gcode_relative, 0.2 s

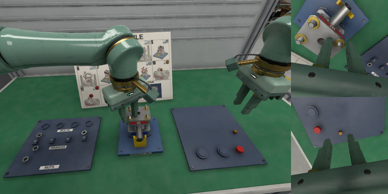R 469 -295 142, 0 0 -100, 100 8 0, 30. L 455 49 111, 0 0 -100, -58 82 0, 27. Base. Camera 184 0 431, 75 0 -67, 0 -100 0

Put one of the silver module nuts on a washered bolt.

T2 G91 G1 X-0.4 Y-0.1 Z5.4
